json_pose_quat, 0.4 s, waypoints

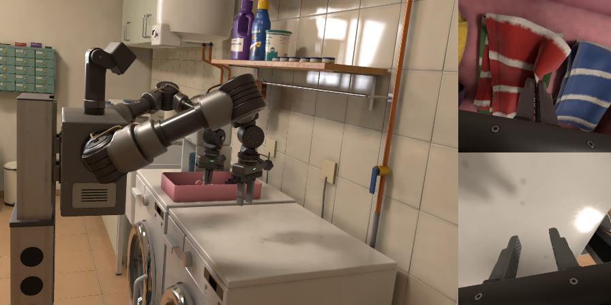R 505 -168 973, 0 0 -100, -82 -58 0, 41. L 533 314 893, -8 0 -100, -100 -1 8, 4. Base. Camera -46 -1429 1375, 35 92 -18, 94 -34 8
{"right": {"position": [0.505, -0.168, 0.973], "rotation": [0.001, -0.887, 0.461, -0.001], "gripper": 0.041}, "left": {"position": [0.533, 0.314, 0.893], "rotation": [0.029, 0.710, -0.703, -0.030], "gripper": 0.004}, "base": [0.000, 0.000, 0.000]}

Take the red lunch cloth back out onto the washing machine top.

{"left": {"position": [0.569, 0.311, 1.025], "rotation": [0.002, 0.779, -0.627, 0.002], "gripper": 0.006}}
